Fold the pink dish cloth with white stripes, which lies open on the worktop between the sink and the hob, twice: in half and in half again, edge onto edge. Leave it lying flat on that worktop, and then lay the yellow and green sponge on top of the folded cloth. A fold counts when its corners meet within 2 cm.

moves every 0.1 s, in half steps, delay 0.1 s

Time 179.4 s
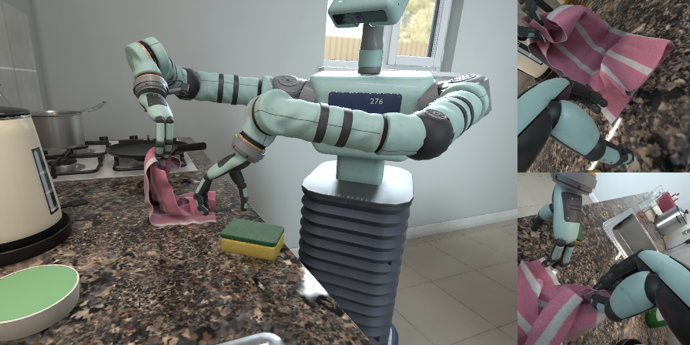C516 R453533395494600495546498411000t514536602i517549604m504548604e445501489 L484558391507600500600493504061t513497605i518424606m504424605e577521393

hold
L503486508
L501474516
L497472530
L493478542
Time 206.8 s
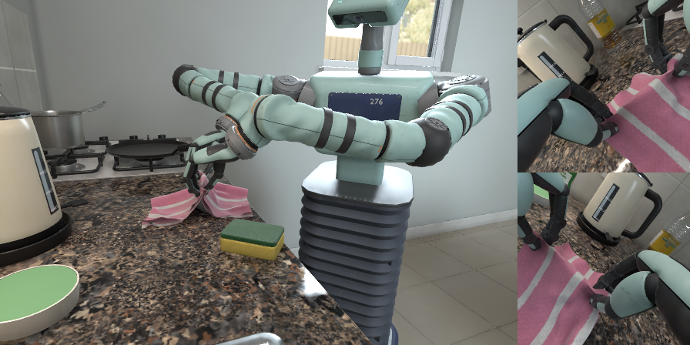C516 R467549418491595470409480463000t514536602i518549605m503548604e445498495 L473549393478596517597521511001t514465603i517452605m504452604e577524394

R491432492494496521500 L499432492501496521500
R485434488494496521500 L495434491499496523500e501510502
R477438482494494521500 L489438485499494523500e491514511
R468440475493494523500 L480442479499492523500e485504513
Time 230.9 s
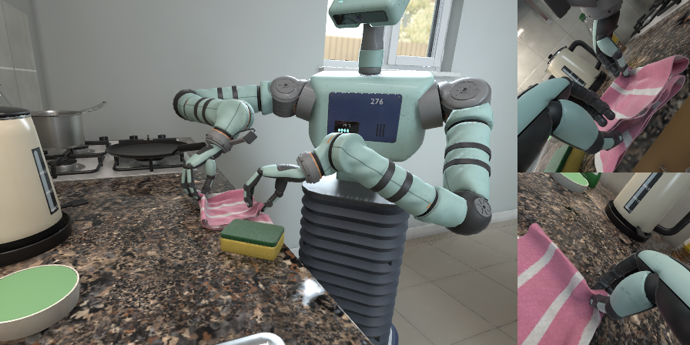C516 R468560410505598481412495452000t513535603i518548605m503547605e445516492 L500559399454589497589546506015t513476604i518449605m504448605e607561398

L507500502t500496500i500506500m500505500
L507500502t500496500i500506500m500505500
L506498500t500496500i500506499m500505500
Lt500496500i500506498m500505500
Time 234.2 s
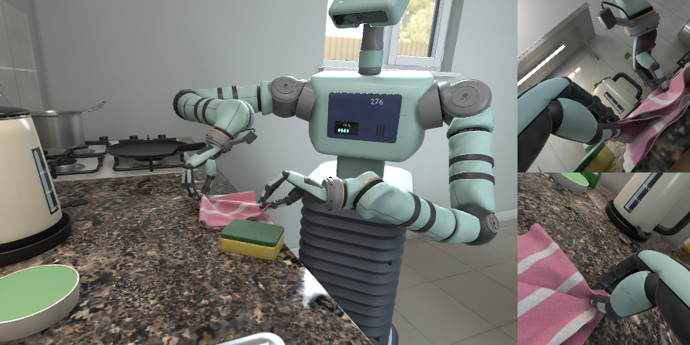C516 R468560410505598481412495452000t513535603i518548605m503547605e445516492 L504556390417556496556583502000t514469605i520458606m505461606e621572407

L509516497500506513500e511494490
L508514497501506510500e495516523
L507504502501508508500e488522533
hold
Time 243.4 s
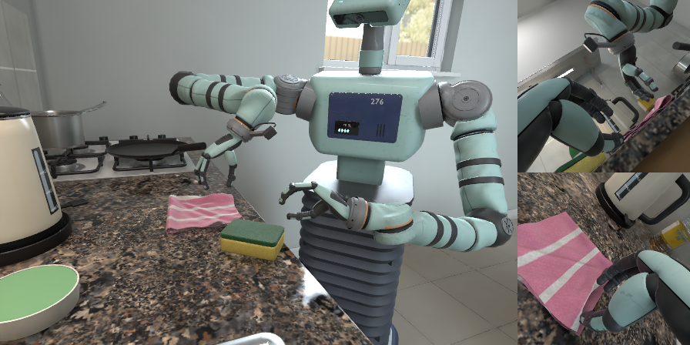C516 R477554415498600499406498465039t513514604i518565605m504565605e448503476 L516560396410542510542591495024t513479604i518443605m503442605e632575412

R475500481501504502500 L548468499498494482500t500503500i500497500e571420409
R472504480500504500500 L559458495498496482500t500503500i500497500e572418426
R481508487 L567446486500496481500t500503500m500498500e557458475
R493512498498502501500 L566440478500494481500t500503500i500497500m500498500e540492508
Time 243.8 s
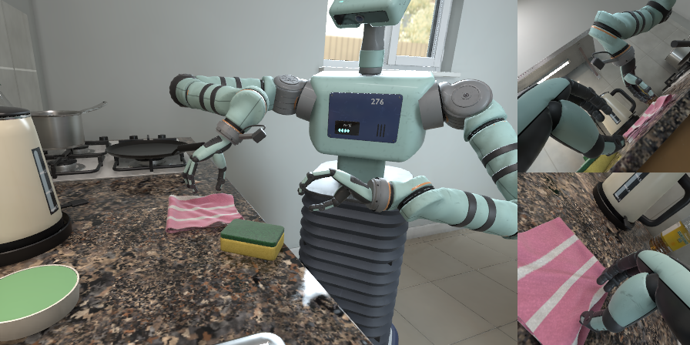C516 R471555411498600500405498468039t513514604i518565605m504565605e447505476 L527553394417556506556583496031t512482604i518439605m503439605e646561396

R498516507 L563440467500494481500t500503500m500497500e529492505
R499516511 L559440455502494480500i500498500e528468484
R499516511 L557442450502494480500t500503500i500498500m500497500e534446470
R497516509 L555442450500496481500i500497500
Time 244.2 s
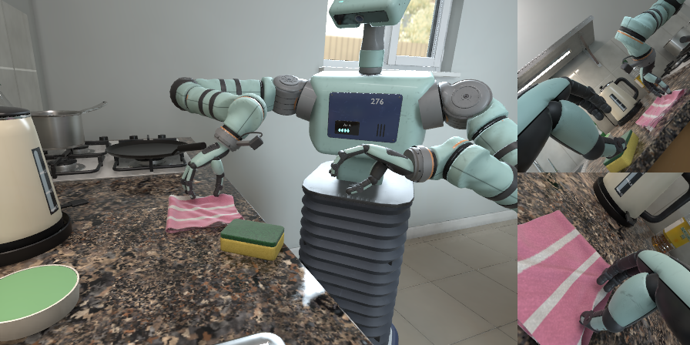C516 R470559412497600499405497468039t513514604i518565605m504565605e447507477 L540542387425566502566575499036t512485604i518436605m503436605e655557396

R497512509 L551446456500496481500t500503500i500497500m500497500
R497508511 L542452463499494479500
R499504509 L533462472498494480500t500503500i500497500m500497500
L523472482499494484500
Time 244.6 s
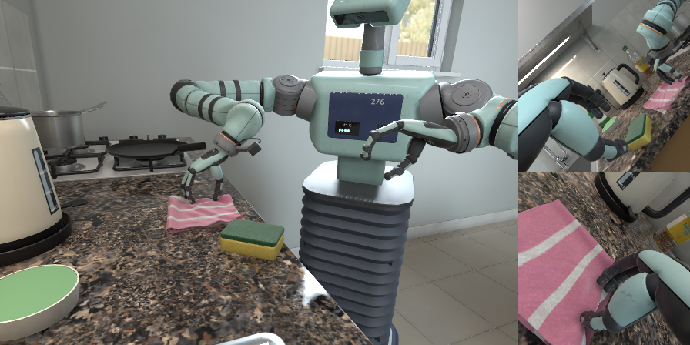C516 R469562413497600499405497468039t513514604i518565605m504565605e447509479 L552530376437578499578563502042t512488604i518433605m503433605e662542389

R501490502 L511484490499496490500
R503478501
R503466497 L501496502
R509458489500498500500
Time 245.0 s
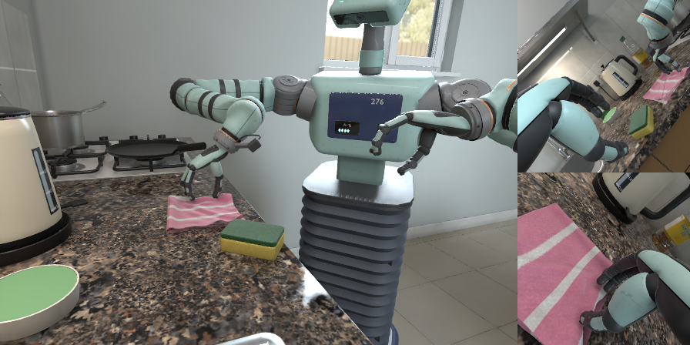C516 R469560413498600499405497468039t513514604i518565605m504565605e447508480 L554528374443582497582557503046t512489604i518431605m503431605e664535387

R520460470
R530468452500496500500e518500441
R537480435e523510429
R541490427
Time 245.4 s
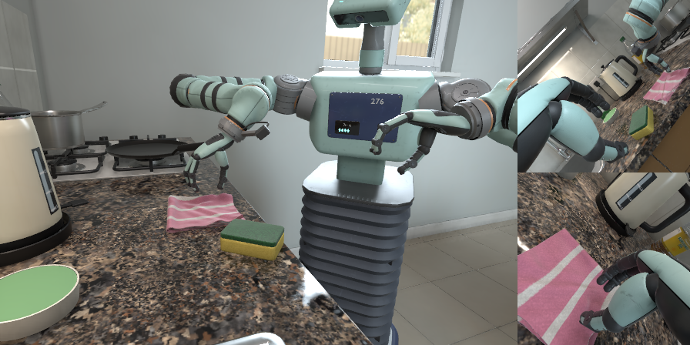C516 R474552405498600500406498466039t513514604i518565605m504565605e449505472 L554528374443582497582557503046t512489604i518431605m503431605e664535387

R544494429498496501500
R543496431
R535510446498496501500
R523522463
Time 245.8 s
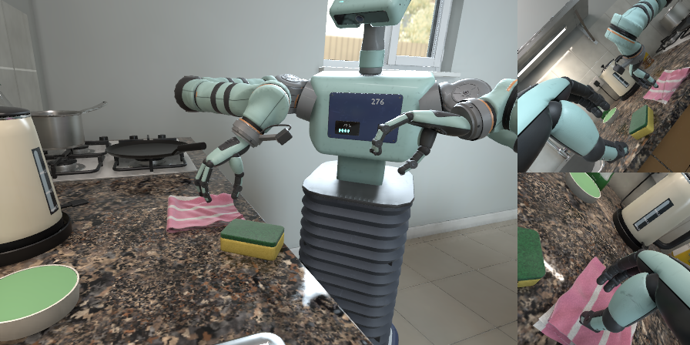C516 R483552389497600500407497464039t513514604i518565605m504565605e456506456 L554528374443582497582557503046t512489604i518431605m503431605e664535387

R513526481498496501500
R505524496
R503520503e503528501
R503520503
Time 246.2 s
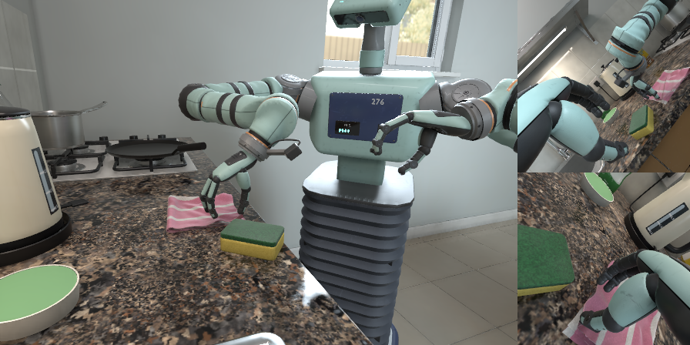C516 R486558385497600499407497462039t513514604i518565605m504565605e460511451 L554528374443582497582557503046t512489604i518431605m503431605e664535387

R503518503
R503514503
R503508503
hold
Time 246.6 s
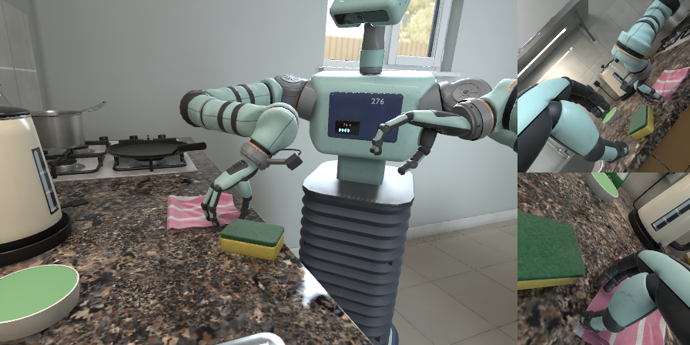C516 R486562385497600499407497462039t513514604i518565605m504565605e460515451 L554528374443582497582557503046t512489604i518431605m503431605e664535387

R501490504
R501476502
R501456502
R501444502
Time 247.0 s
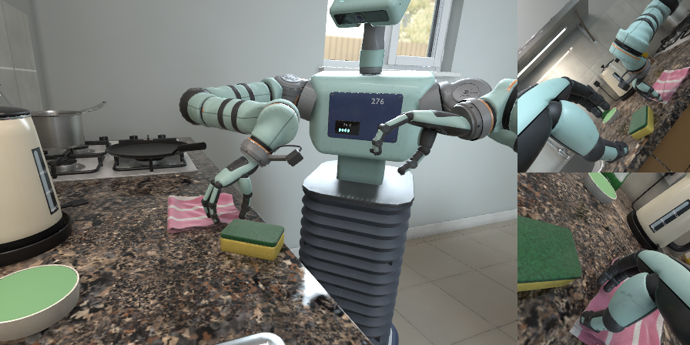C516 R486559385497600499407497462039t513514604i518565605m504565605e460514451 L554528374443582497582557503046t512489604i518431605m503431605e664535387

R501460504
hold
hold
hold
hold
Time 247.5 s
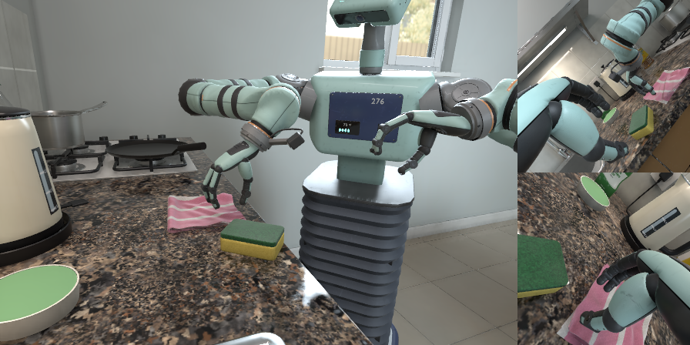C516 R487553385497600499407497462039t513514604i518565605m504565605e460508451 L554528374443582497582557503046t512489604i518431605m503431605e664535387

hold
R499498503 L497498505
hold
hold
hold
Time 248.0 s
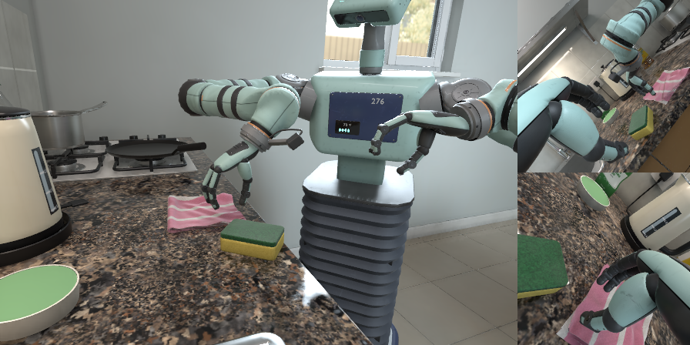C516 R486553385497600499407497462039t513514604i518565605m504565605e460509451 L554528374443582497582557503046t512489604i518431605m503431605e663535387

R504490499500484500500t500497500i500503500m500503500
R506482494502470499500
R510474486501464497500t500494500i500506500m500506500e496526508
R515472480499464498500t500498500i500502500m500502500
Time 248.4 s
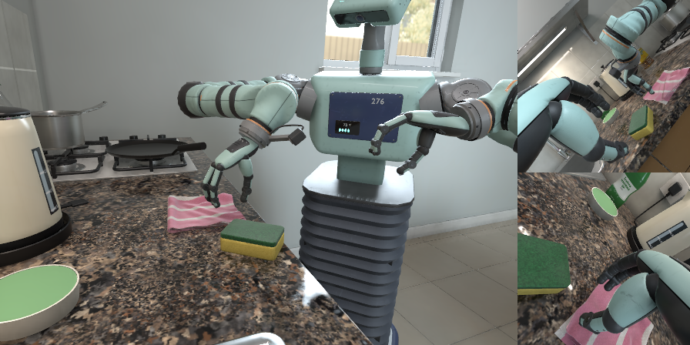C516 R487551384497600500414498449043t512511604i518567605m504567605e459510452 L554528374443582497582558503046t512489604i518431605m503431605e663535387

R518474473500466500500t500494500i500506500m500506500
R523476467500466500500t500498500i500502500m500502500
R526484464499464498500t500493500i500507500m500507500
R527492461499464498500t500498500i500502500m500502500
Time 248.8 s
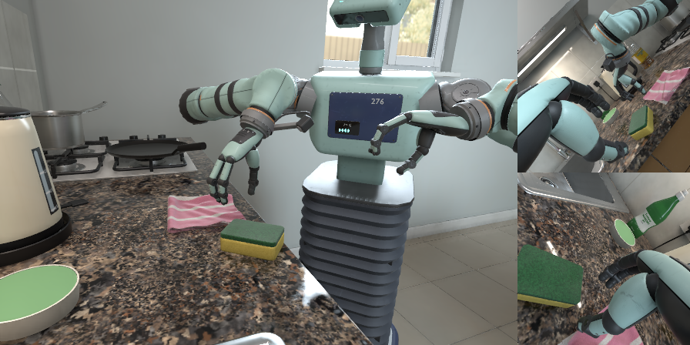C516 R492546377498600500431499428053t512507604i518572605m504572605e460514451 L554528374443582497582557503046t512489604i518431605m503431605e663535387

R528498463499464498500t500493500i500506500m500507500
R527504466499464498500t500497500i500502500m500502500
R518512473498466501500t500492500i500507500m500507500
R511520484498468501500t500497500i500503500m500502500
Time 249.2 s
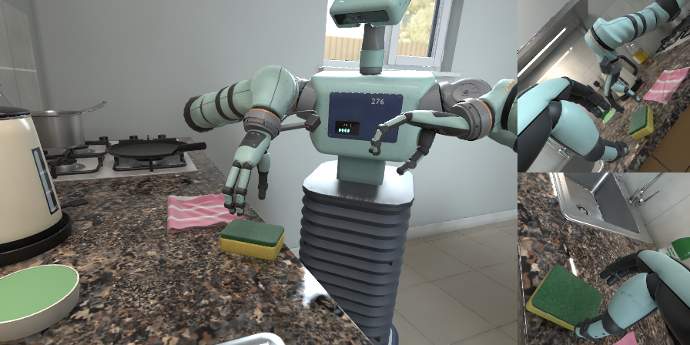C516 R498547369499600500453500412064t512501605i518577606m503578606e464518448 L554528374443582497582557503046t512489604i518431605m503431605e663535387

R504516494499476498500t500494500i500506500m500506500
R503512501499484498500
hold
hold
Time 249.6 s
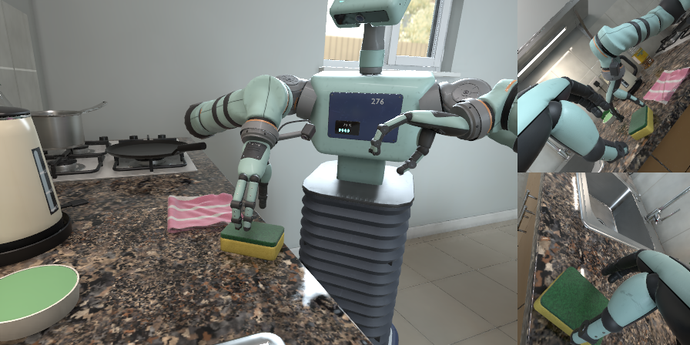C516 R499551367500600500468500405077t512495605i518584606m503583606e464523449 L554528374443582497582557503046t512489604i518431605m503431605e663535387

hold
R499512503
R499526503
R501534504
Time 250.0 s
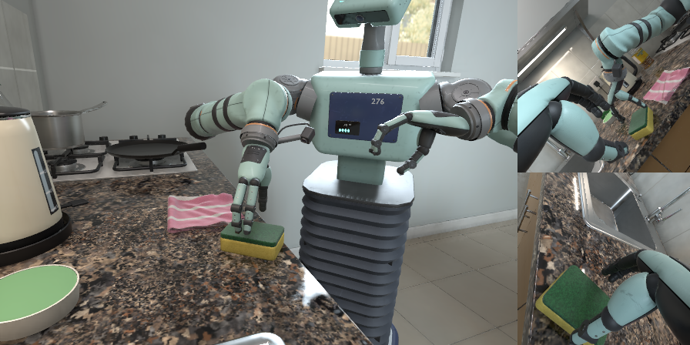C516 R498553367500600500468500405077t512494605i518584606m503584606e464524449 L554528374443582497582558503046t512489604i518431605m503431605e663535387

R501536504
R501530504
R499518503
R499508503
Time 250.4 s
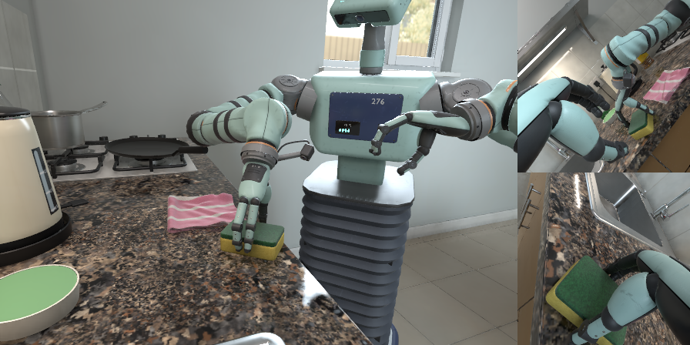C516 R499560367500600500468500405077t512494605i518584606m503584606e464528450 L554528374443582497582558503046t512489604i518431605m503431605e663535387

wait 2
Rt501503500i500498500m500498500
Rt501508500i500492500m500492500
Rt500511500i500489500m500489500
Rt500511500i500490500m500489500
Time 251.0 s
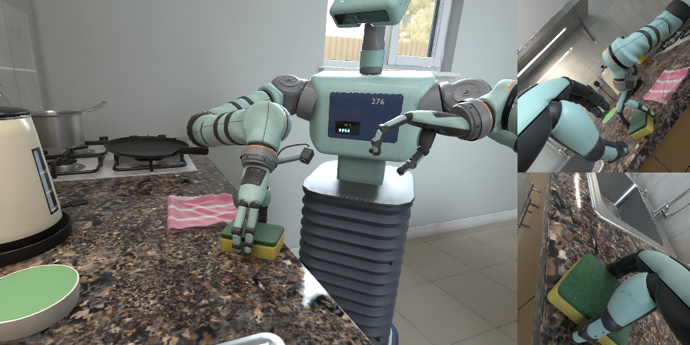C516 R499561367500600500468500405071t513498605i518581606m503582606e464529450 L554528374443582497582558503046t512489604i518431605m503431605e663535387

Rt500501500i500501500m500500499
Rt500506500i499498500m500498499
Rt500510500i499495500m500497500
Rt500511500m500495500
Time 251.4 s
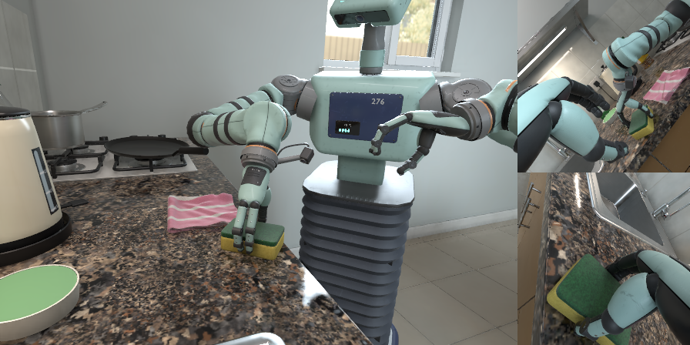C516 R499561367500600500468500405061t513503605i518576606m503576605e464529450 L554528374443582497582558503046t512489604i518431605m503431605e663535387

Ri500494500
Rt500508500i500494500m500495500
Rt500508500
Rt500508499i500495499m500495499
Rt500508499i500495499m500495499
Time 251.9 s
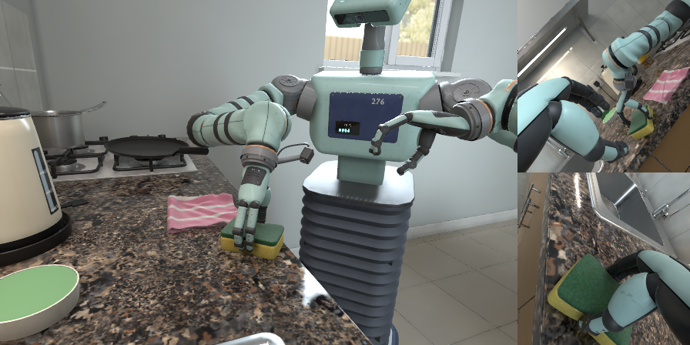C516 R499561367500600500468500405049t513510605i517571606m504572605e464529450 L554528374443582497582558503046t512489604i518431605m503431605e663535387

R499494503t500509499i500494499
R499484504i500494500m500495500
R497470505t500506499i500496500
R493456511t500504500
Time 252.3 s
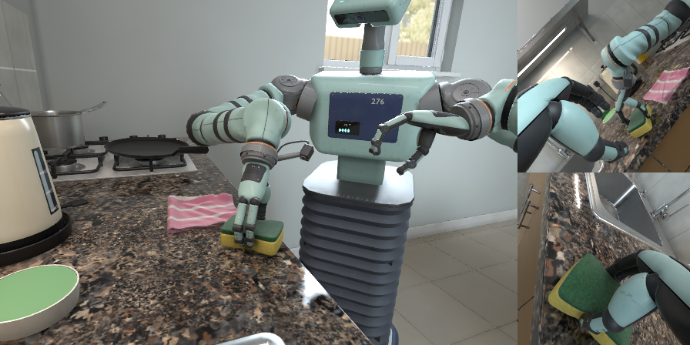C516 R499560367500600500468500405045t513512604i517569605m504570605e464528450 L554528374443582497582558503046t512489604i518431605m503431605e663536387

R487448517t500503500i500498500
R479454526t500503500m500497500
R479468532t500503500i500499500
R485482524t500503500m500498500
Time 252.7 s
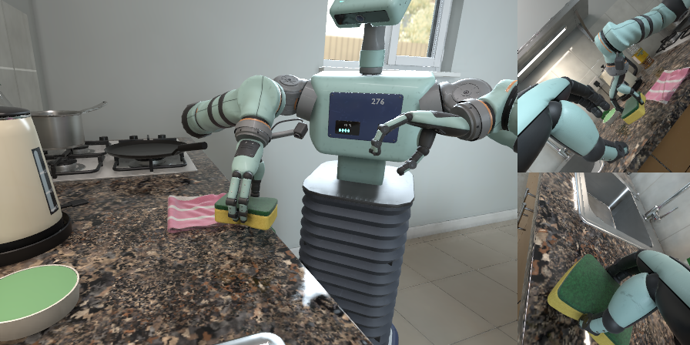C516 R495550371500600499468499405047t512510605i517569605m504569605e461523452 L554528374443582497582558503046t512489604i518431605m503431605e663536387

hold
Rt500503500
Rt501504500
R499496503500502500500t501507500i500496500m500496500
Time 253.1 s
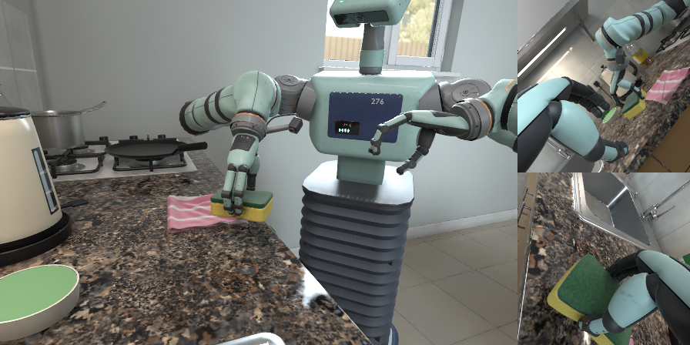C516 R494548373500600500468500405049t512508605i517570605m504569606e459522455 L554528374443582497582557503046t512489604i518431605m503431605e663536387

R490496514500514500500t501510499i500494500m500496499
R480496528500526500500t500511499m500495499
R471496539500532500500t500509499m500496499
R465498547500532500500t500505500i500497500m500497500
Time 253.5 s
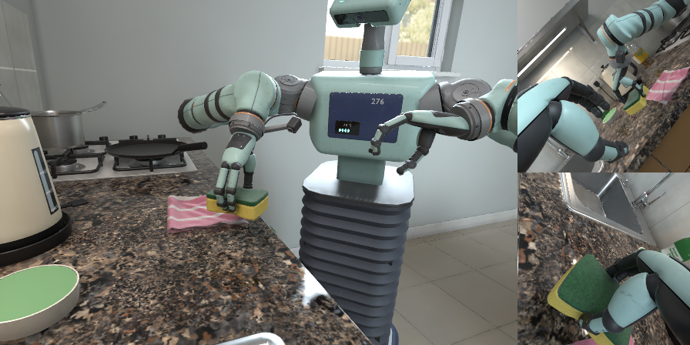C516 R491548377500600500455500411044t513511604i517568605m504568605e458520456 L554528374443582497582558503046t512489604i518431605m503431605e663535387

R464498550500532500500t500504500i500498500
R464496550502532499500t500503500m500498500
R462496551503534501500i500499500
R461498549503534501500t500503500
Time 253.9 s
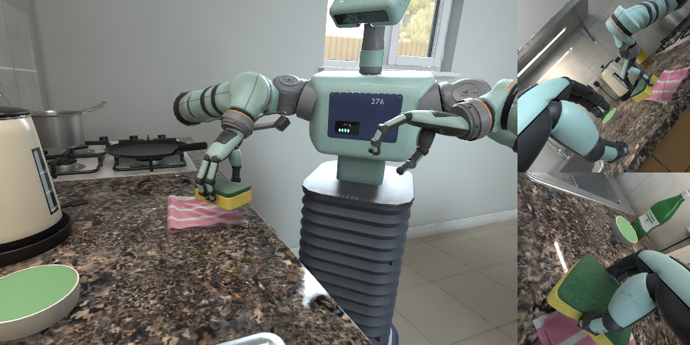C516 R482548387500600499435500424046t513510605i517568606m504568606e453517463 L554528374443582497582558503046t512489604i518431605m503431605e663536387

R463502548502532499500e488490527
R467510547500532500500
R473524539500532500500t500504500
R479536526503532501500
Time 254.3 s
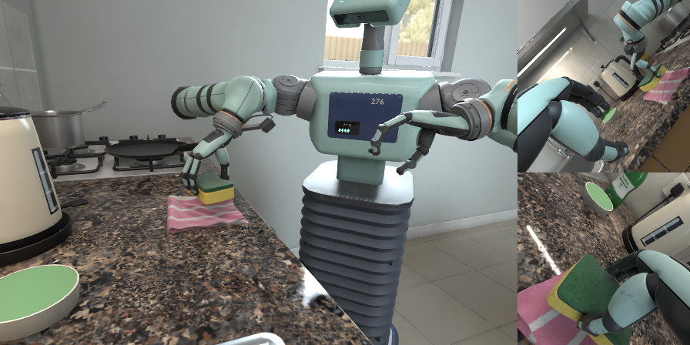C516 R474550397500600499418500443048t513508605i517569606m504569606e450513470 L554528374443582497582558503046t512489604i518431605m503431605e663536387

R490538514503524501500t500506500i500497500
R497532505500516500500t500508499i500496499m500497499
R501522504500508500500t500509499i500495499m500496499
R501512504
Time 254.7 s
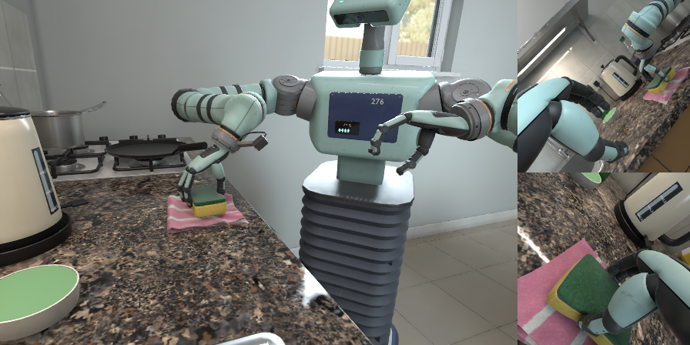C516 R472559399500600500410500457047t513509604i517568605m504568605e450515471 L554528374443582497582557503046t512489604i518431605m503431605e663536387

R501504502t500503500i500500501m500501500
Rt500493501i500508501m500508500
Rt500487500i500513500m500513500
Rt500488500i500511500m500511500
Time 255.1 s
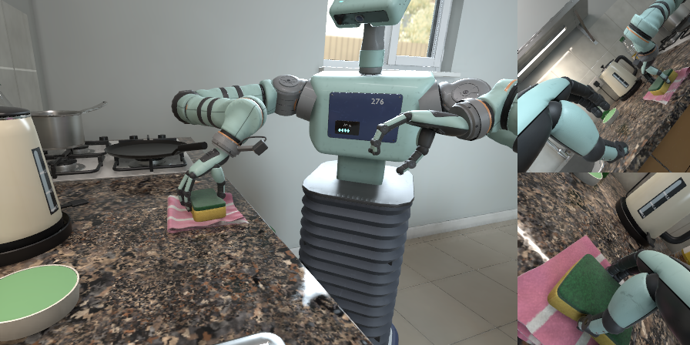C516 R472560399500600500410500457055t513506605i518574606m504574606e450516470 L554528374443582497582557503046t512489604i518431605m503431605e663536387

Rt500491499i500507499m500508499
Rt500497500m500503500
Ri500500499
Rm500499500
hold
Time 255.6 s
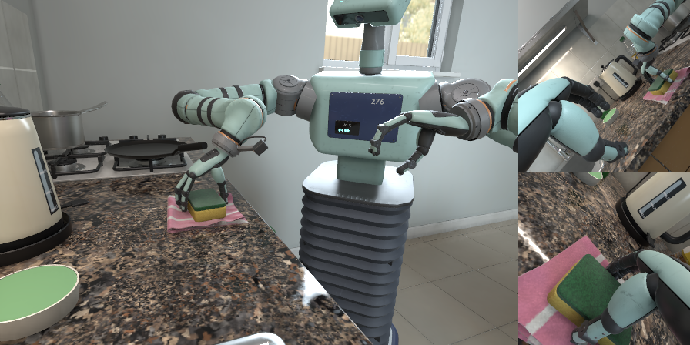C516 R472560399500600500410500457073t512496605i518582605m503583605e450516470 L554528374443582497582557503046t512489604i518431605m503431605e663536387

Ri500500501
hold
hold
R501482502t500497500i500502500m500503500
R501464502i500503500
